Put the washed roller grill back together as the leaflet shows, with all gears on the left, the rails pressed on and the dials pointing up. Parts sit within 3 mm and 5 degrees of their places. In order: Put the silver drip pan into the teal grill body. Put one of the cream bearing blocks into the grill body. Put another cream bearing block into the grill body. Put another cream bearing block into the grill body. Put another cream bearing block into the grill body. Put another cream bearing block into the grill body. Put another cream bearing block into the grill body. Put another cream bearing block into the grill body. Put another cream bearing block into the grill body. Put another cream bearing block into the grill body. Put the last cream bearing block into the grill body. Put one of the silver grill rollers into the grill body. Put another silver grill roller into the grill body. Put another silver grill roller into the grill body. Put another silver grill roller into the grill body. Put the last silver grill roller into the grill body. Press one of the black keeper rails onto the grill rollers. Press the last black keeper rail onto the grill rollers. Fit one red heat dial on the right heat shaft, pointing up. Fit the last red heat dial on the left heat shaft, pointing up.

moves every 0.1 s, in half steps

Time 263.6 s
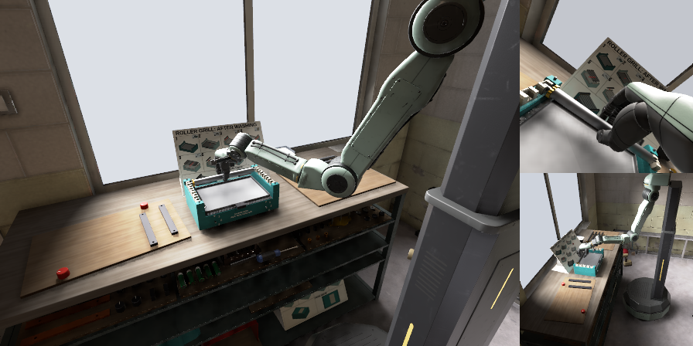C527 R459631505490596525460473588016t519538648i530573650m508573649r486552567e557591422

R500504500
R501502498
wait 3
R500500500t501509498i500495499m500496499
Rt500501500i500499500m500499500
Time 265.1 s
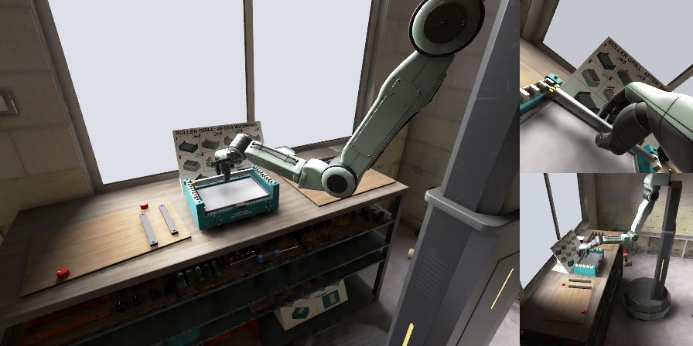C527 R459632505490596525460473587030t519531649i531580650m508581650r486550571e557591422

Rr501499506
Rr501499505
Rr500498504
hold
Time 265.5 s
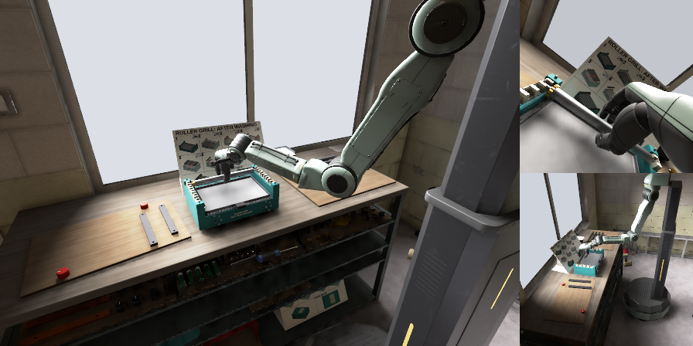C527 R459632505490596525460473587031t519531649i531581650m508581650r486548579e557591422

hold
R501494498r500500501
R502486497
R504478495
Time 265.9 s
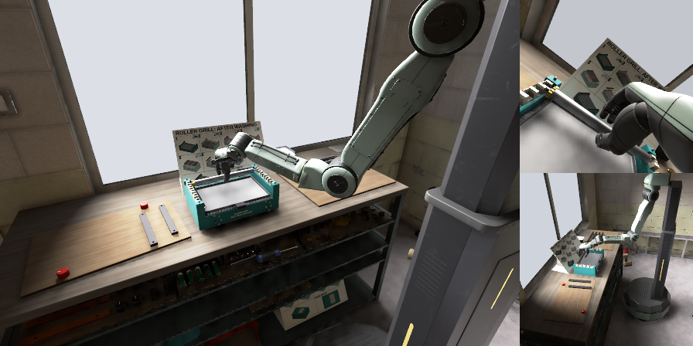C527 R459630505490596525460473587031t519531649i531581650m508581650r486548580e557592422

R505472494
R517466498
R534462506
R557466514
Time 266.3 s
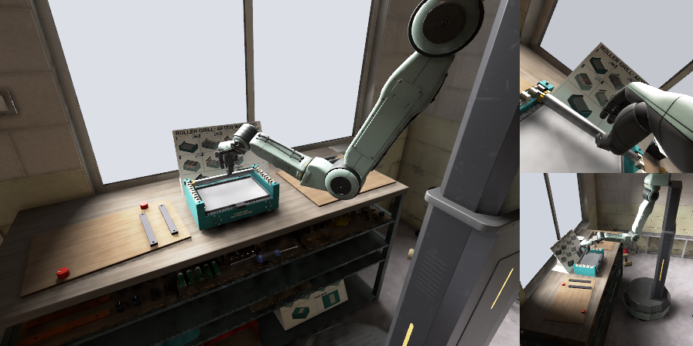C527 R465622505490596525459473587031t519531649i531581650m508581650r486548580e560593421

R577474524
R587490534497500500500
R589502538
R590504541
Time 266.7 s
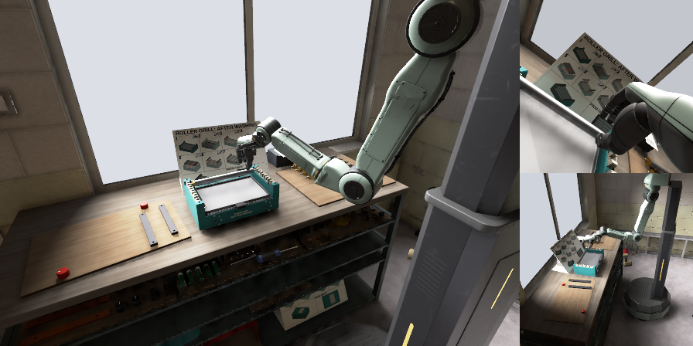C527 R484620513490597524459474588031t519531649i531581650m508581650r486548580e570596420

R591504542
R591502542
R590500541500500500500
R590502541498500499500
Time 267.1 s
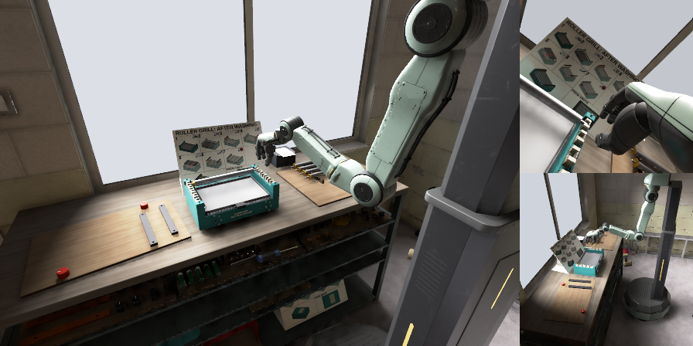C527 R505621522489597524459474587031t519531649i531581650m508581650r486548580e578597418

R590506541498500499500
R592510538
R592516535
R593522533
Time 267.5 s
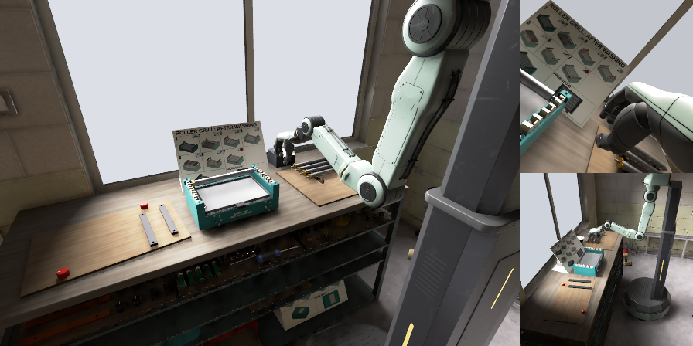C527 R525623531489597523459475587031t519531649i531581650m508581650r486548580e584598417

R594526532498500499500
R590526531
R586522533
R587522534
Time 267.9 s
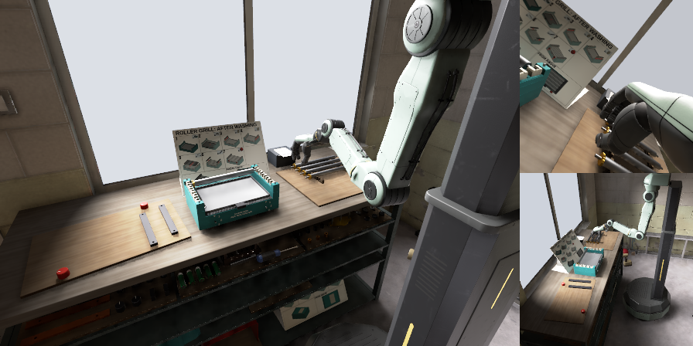C527 R545629538489597522458475588031t519531649i531581650m508581650r486548580e587598417

R590520536
R592520535
R590518534498500499500
R590516534
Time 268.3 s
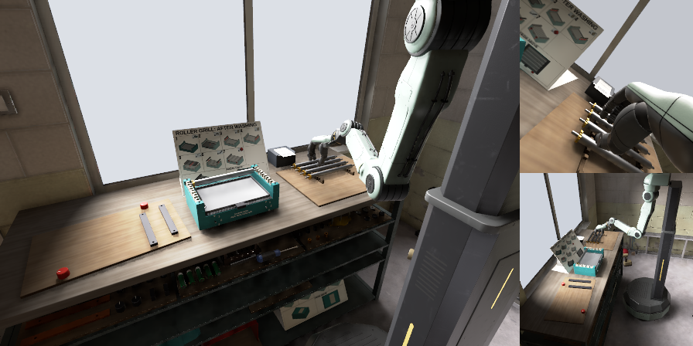C527 R566633546489597522458476588031t519531649i531581650m508581650r486548580e590597422

R590518534
R589520535
R582522535
R555530530
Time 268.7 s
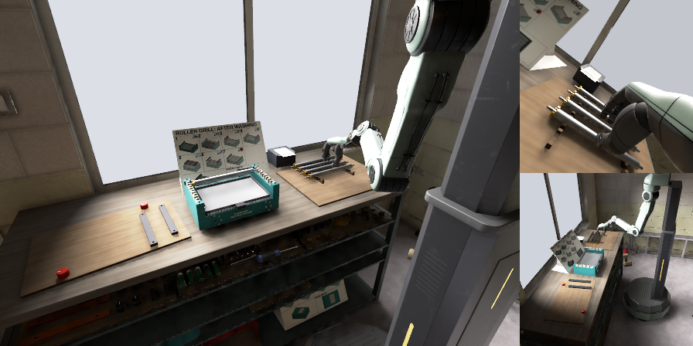C527 R584638554489597522458476588031t519531649i531581650m508581650r486548580e595595431

R527536521
R510532510
R504522505
R502512501
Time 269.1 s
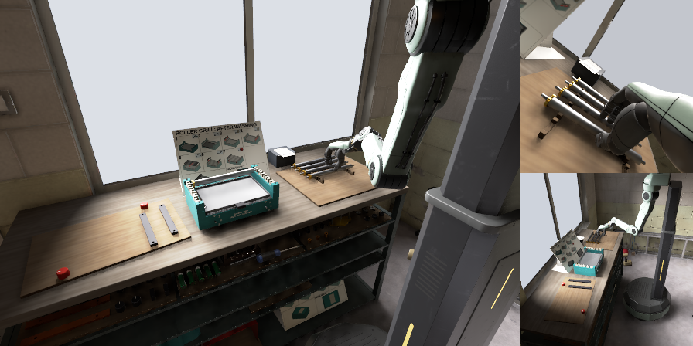C527 R587645556490597521458476588031t519531649i531581650m508581650r486548580e596594434

hold
hold
hold
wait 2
R497504500
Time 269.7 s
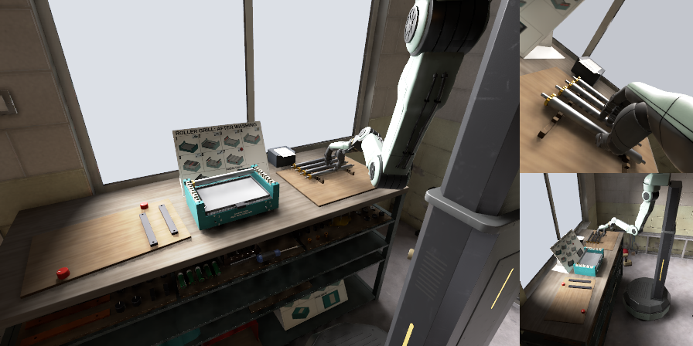C527 R587645556490597522458476588031t519531649i531581650m508581650r486548580e596594434

R496510502
R496514505
R496516505
R498516503
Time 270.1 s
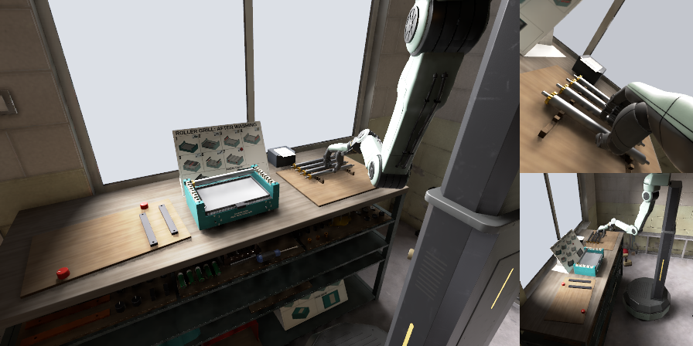C527 R586648557490597522458476588031t519531649i531581650m508581650r486548580e596594435

R499516502
R499516502
R500516503
R500512503
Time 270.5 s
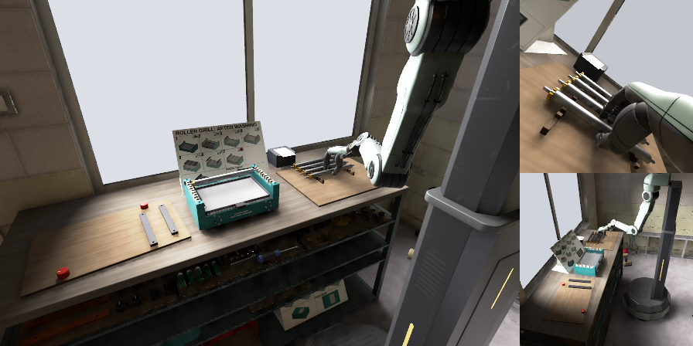C527 R586651558490597522458476588031t519531649i531581650m508581650r486548580e596594435

R499508502
R499504502
hold
hold
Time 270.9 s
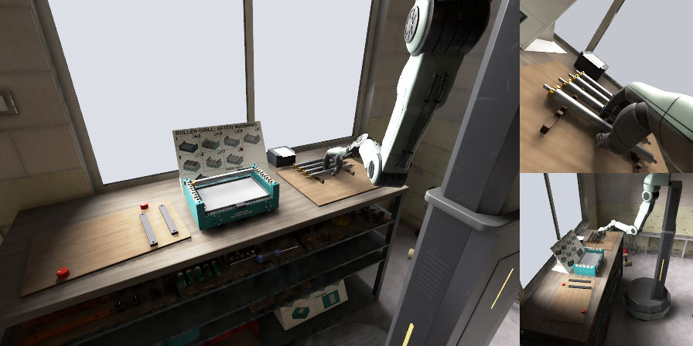C527 R586652558490597522458476588031t519531649i531581650m508580649r486548580e596594436

R499504502t501503500i500496500m500497500
R499506502t501505500i500494500m500496500
Ri500494500m500496501
Rt500504500i500494499m500496500
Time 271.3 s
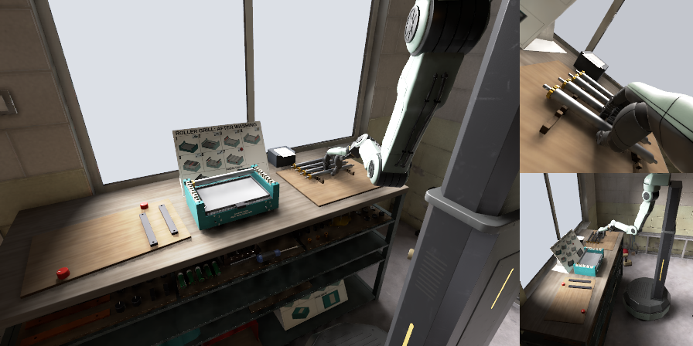C527 R586653558490597522458476588021t520535649i531575650m508576650r486548580e596593436

Rt500504500i500494500m500495500
Rt500499500i500499500m500495500
R498504499t500504499i499498499m500499499
Rt501511497i499495498m500497498r500501497
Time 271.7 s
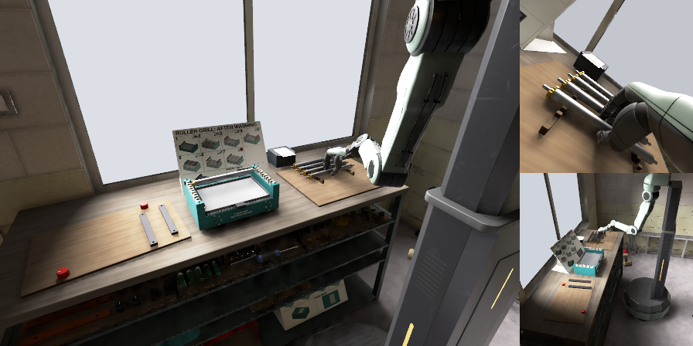C527 R585653558490597522458476588019t519536649i531573650m508573650r486548580e596593436

Rt502518495i498492497m500494497r500500496
Rt502518495i499491497
Rm499492497r500500497
Rr500500497
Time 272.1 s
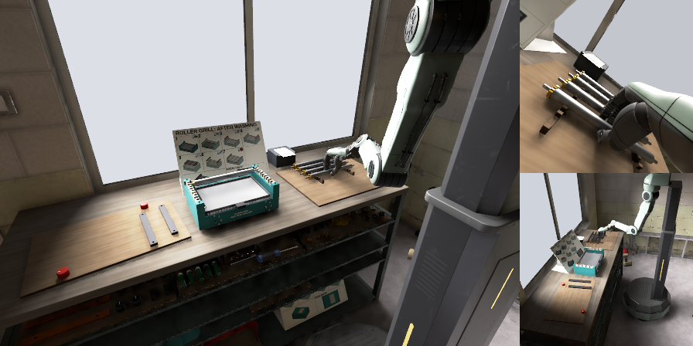C527 R585653558490597522458476588016t520538648i531573650m508573649r486549575e596594436

Ri498491497r500500497
Rr500501497
Rr500501497
R500500500
R502498501r500501497
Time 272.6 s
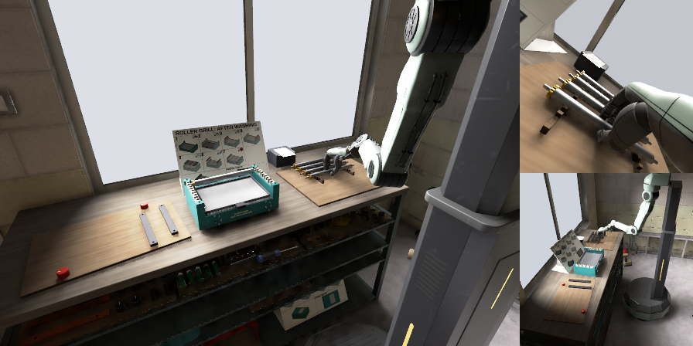C527 R585653558490597522458476588016t519538648i531573650m508573649r486549571e596593436

R502494501
R502488501
R502482501r500502499
R502482501
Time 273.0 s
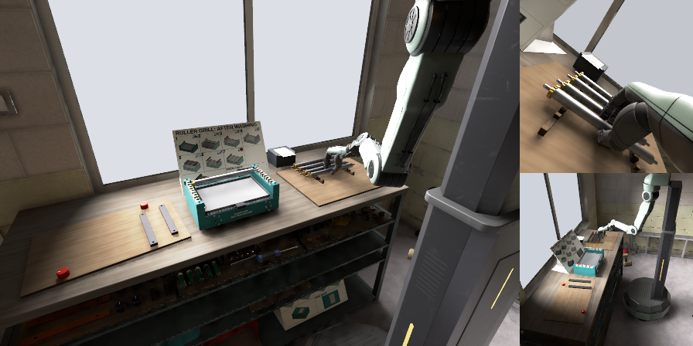C527 R586651558490597522458476588016t519537648i530573650m508573649r486551568e596593436

R500482500
R500482500
R500486500
R498490499
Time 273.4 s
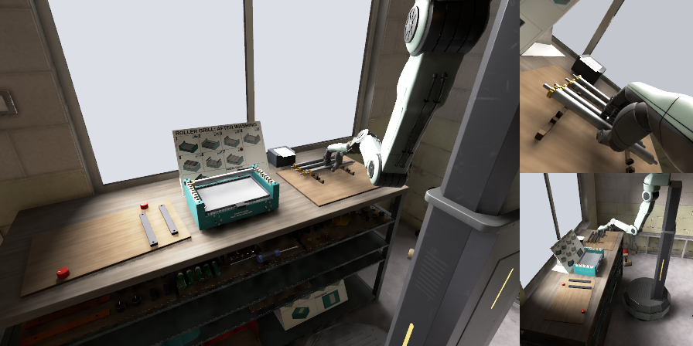C527 R586648558490597522458476588016t519537648i530573650m508573649r486552568e596594436

hold
hold
R500496500
R496486499
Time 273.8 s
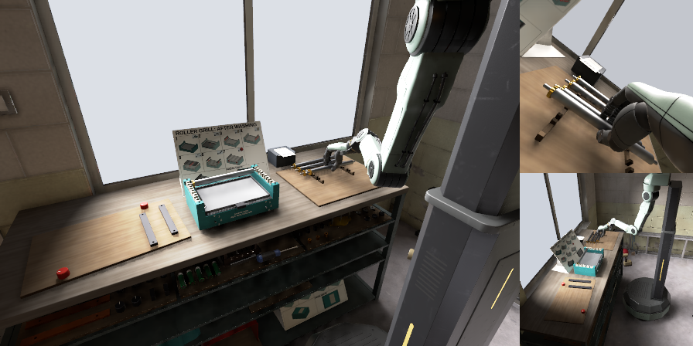C527 R585647558490597522458476588016t519537648i530573650m508573649r486552568e596594436

R491476496
R486464492
R479454489502500501500
R462450481505500504500
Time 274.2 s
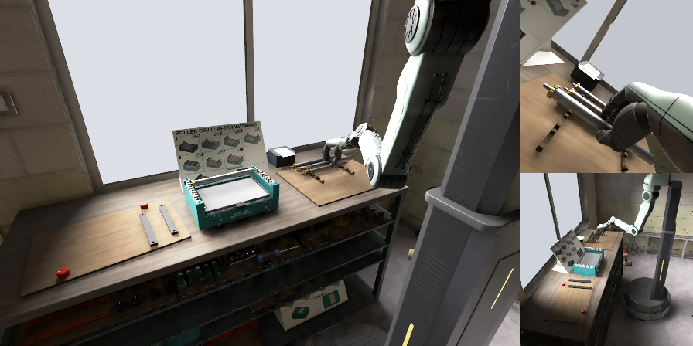C527 R582639557489597522459475588016t519537648i530573650m508573649r486552568e595594433

R446454471509500504500
R442456468511500506500
R438458465509500504500
R438460465509500504500
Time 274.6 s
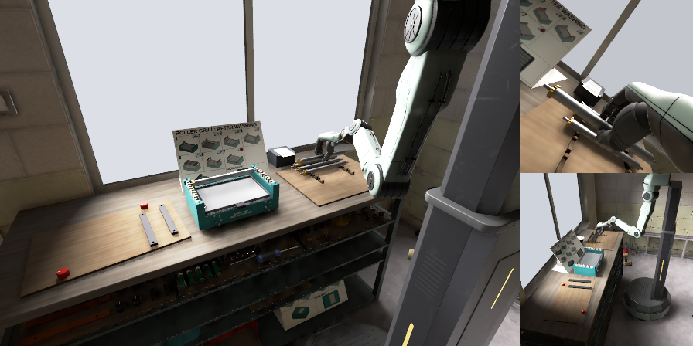C527 R569629550487595529460468586016t519537648i530572650m508573649r486552568e592597423

R440462464511500506500
R438464465511500506500
R434466467511500506500
R427476467509498504500
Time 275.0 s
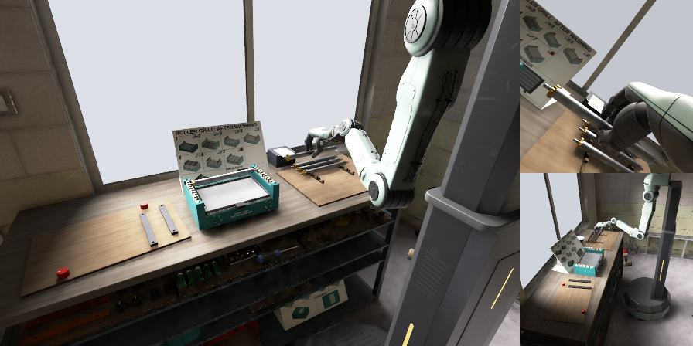C527 R555620543483591537462459583016t520537648i530572650m508573649r486552568e590599413

R423488466508498506500
R422496463508500506500
R422498460508500503500t501517495m500493497
R422498458508500503500
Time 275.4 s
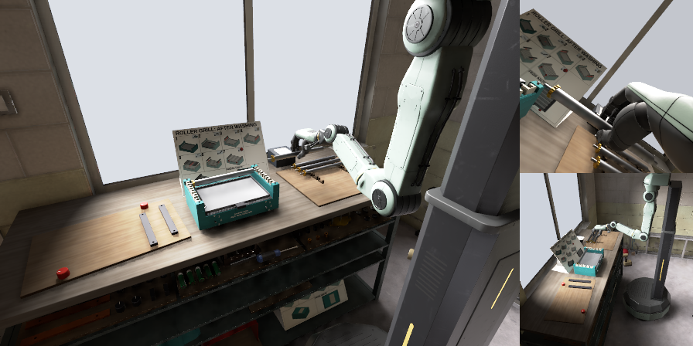C527 R538619535481588542463453580016t519537648i530572650m508573649r486552568e590599406

R422496460508498506500
R424498462506498505500
R424502462506500505500
R419502461508500503500
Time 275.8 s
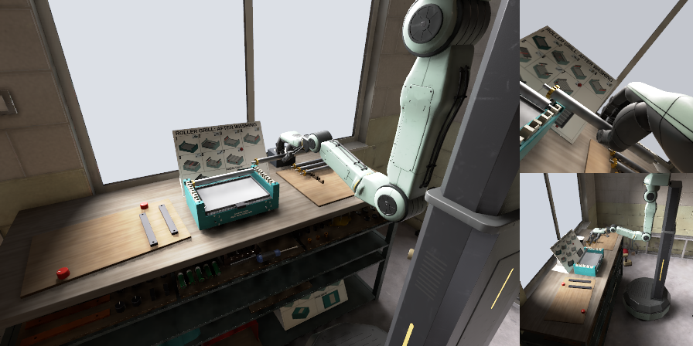C527 R520618526478585547464448577016t519537648i530572650m508573649r486552568e591599402

R415500460508498503500
R416498458506498505500
R419500458506500505500
R422498458506500505500
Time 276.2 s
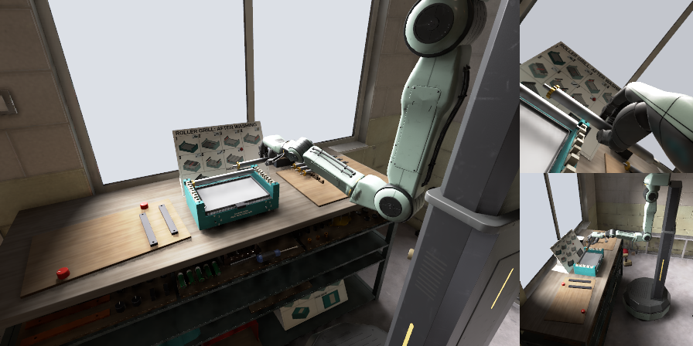C527 R501618517476582552466442574016t519537648i530572650m508573649r486552568e590599403

R423496459506498505500
R424498462508498503500
R424500462508500503500
R425500460506500505500
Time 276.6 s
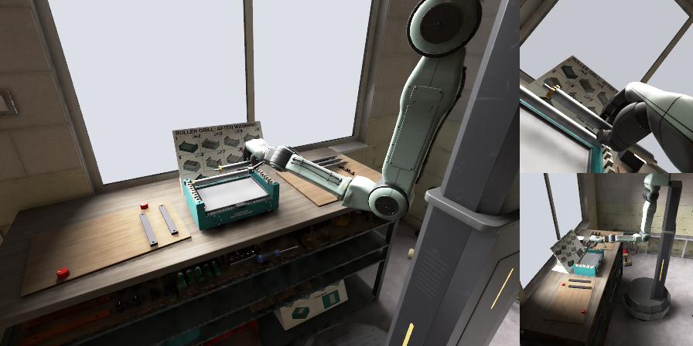C527 R484618508474578557467437571016t519537648i530572650m508573649r486552568e586599406

R426500461506498505500
R431508465505498504500
R439514468503500502500
R454522478
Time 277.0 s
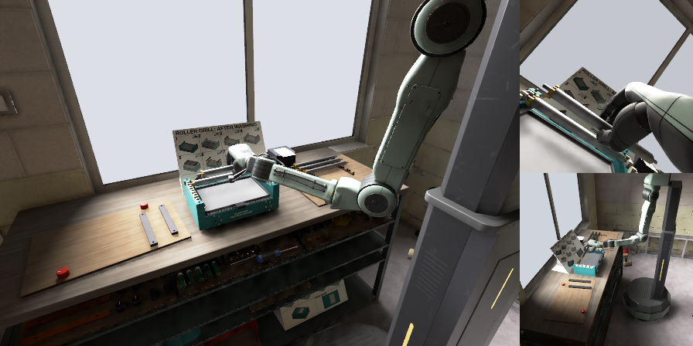C527 R468619500472574561469433568016t519537648i530572650m508573649r486552568e578598409

R469530484502498501500
R483530489
R492524491
R496516495500500500500
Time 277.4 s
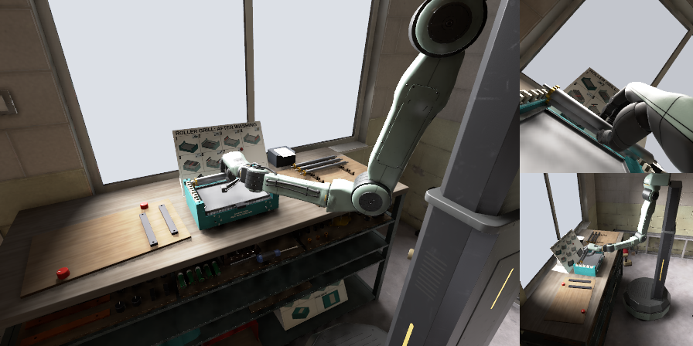C527 R464625497471574561469432567016t519537648i530572650m508573649r486552568e574598409

R498512499
hold
R500500500
hold
hold
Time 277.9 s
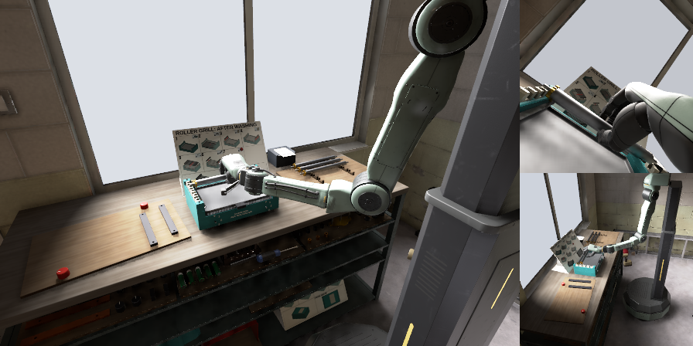C527 R463627497471574561469432567016t519537648i530572650m508573649r486552568e574598410

R498502499
R497506498500502500500
hold
hold
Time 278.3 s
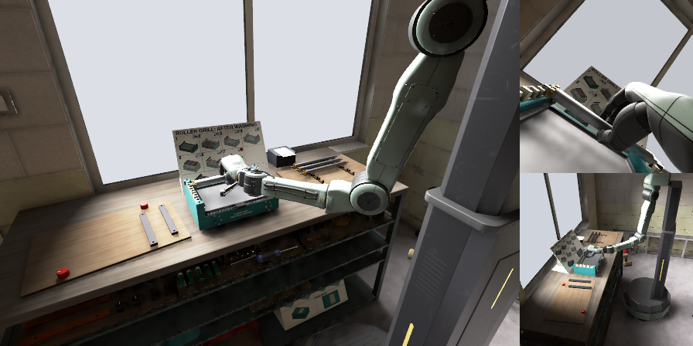C527 R463628497472574562470432567016t519537648i530572650m508573649r486552568e573597410

hold
hold
R500502500
R500506500
R500508500
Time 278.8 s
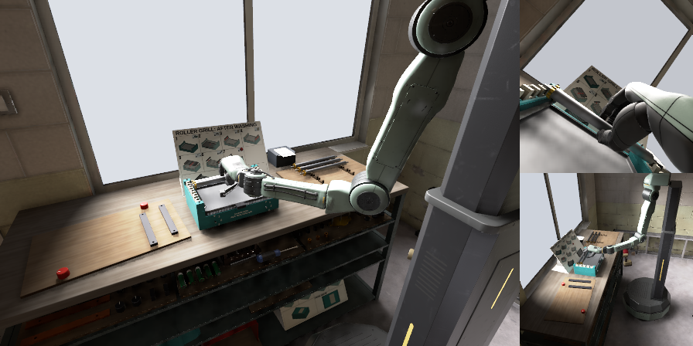C527 R463629497472574562470432567016t519537648i530572650m508573649r486552568e573597410

R500510500
R500510500
R500508500
hold
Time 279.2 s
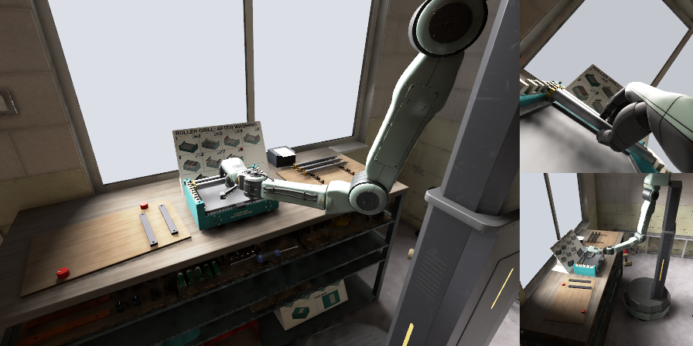C527 R463631497472574562470432567016t519537648i530572650m508573649r486552568e573597410

hold
R501500498
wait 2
R500500500t501513496i499494498m500495498
Rt500504499i500498499m500498499
Rt500499500i500501500m500501500
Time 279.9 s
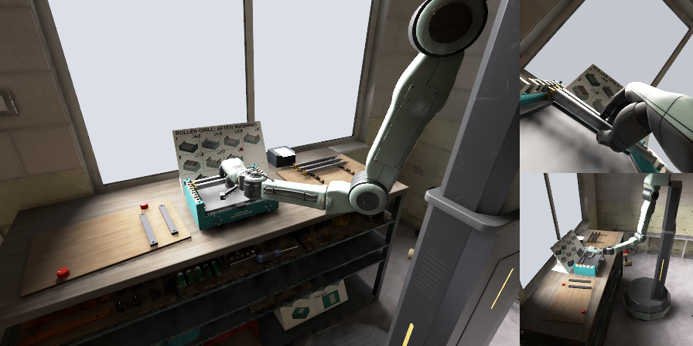C527 R463631497472574562470432567018t519536649i531573650m508573649r486552568e573597410

hold
Ri500501500m500501500
Rt500500499i500501500m500501500
Rt500498500i500503500m500503500
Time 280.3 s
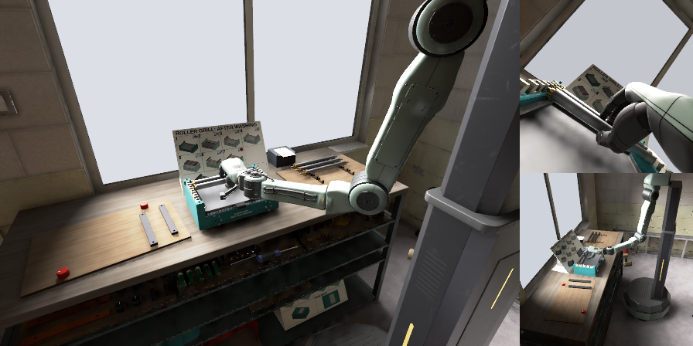C527 R463631497472574562470432567021t519534648i531574650m508575649r486552568e573597410

Rt500495500i500506500m500506500r500498503
R500500500i500506500r500497507
Rt500498500r500497508
Rr500499507
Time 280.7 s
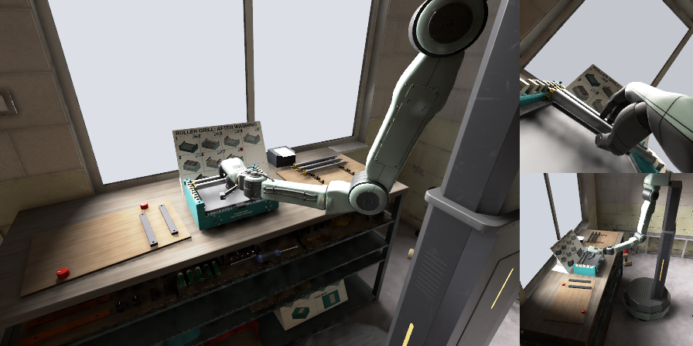C527 R463631497472574562470432567031t519530648i531581650m508580650r486549575e573597410

Rm500501500r500500505
Rr500500503
hold
hold
R501496496
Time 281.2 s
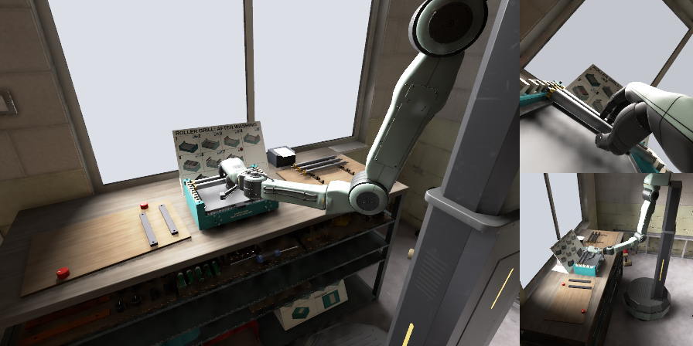C527 R463631497472574562470432567031t519531648i531581650m508581650r486549579e573597410

R504490491
R508484486
R511478486
R523468490
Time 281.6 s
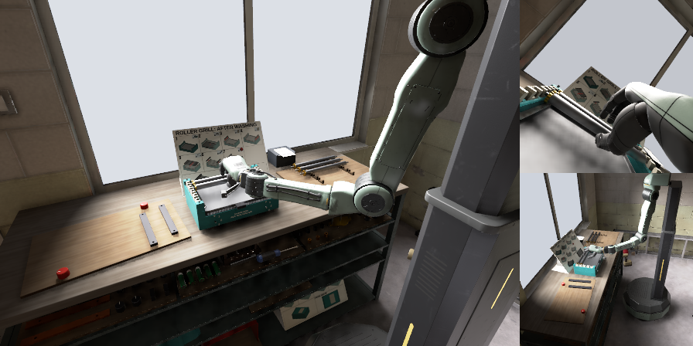C527 R465627494472574561470432567031t519531648i531581650m508581650r486549579e575598409

R537460498498500499500
R558458517496500499500
R573460536494500498500
R579476548491500496500
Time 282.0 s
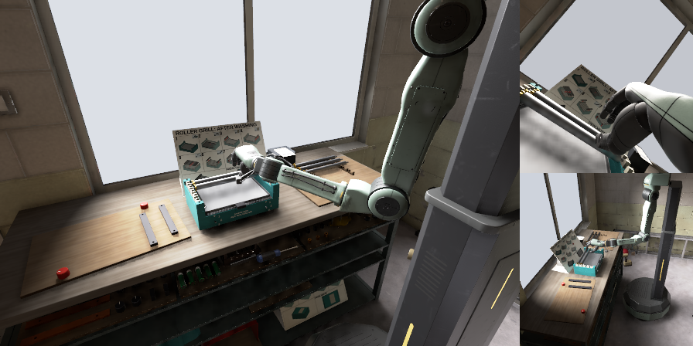C527 R479618499473577558468436570031t519531648i531581650m508581650r486549579e585599406

R580492556489500494500
R582502558489500494500
R583502556489500494500
R585502557489500494500
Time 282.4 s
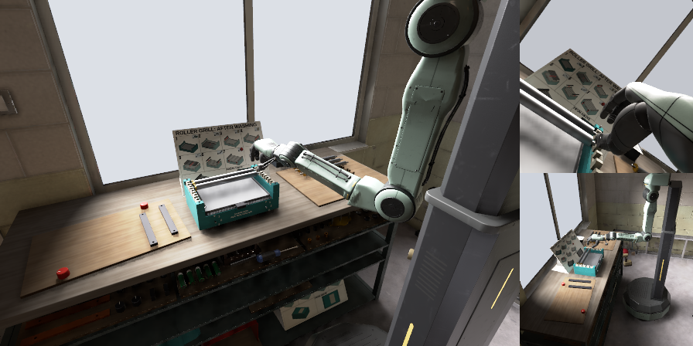C527 R497619511476583551465444575031t519531648i531581650m508581650r486549579e590599403

R582502558488500493500
R579504558488500493500
R577506557489502494500
R581514552491502496500
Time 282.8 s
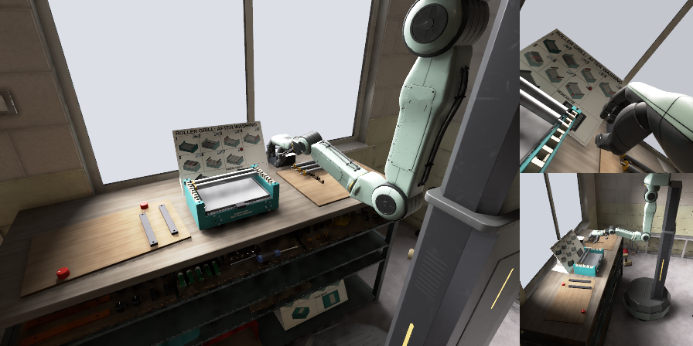C527 R515621524479588543463453580031t519531648i531581650m508581650r486549579e590599404

R584520549491500496500
R585522550492500494500
R581520552492500494500
R578520552491502496500
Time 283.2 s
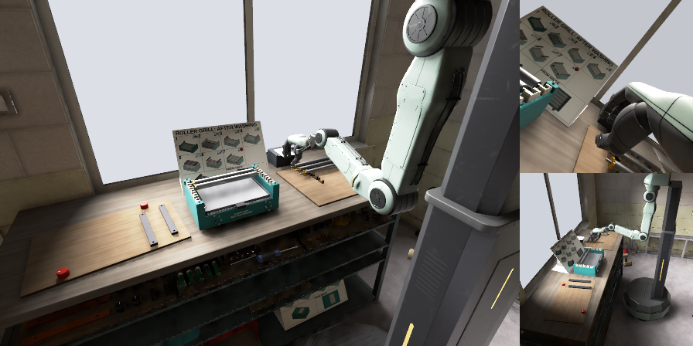C527 R534626535482591536461459583031t519531648i531581650m508581650r486549579e589599409

R578520552492502497500
R582518550494500495500
R587518551492500494500
R585518553492500494500
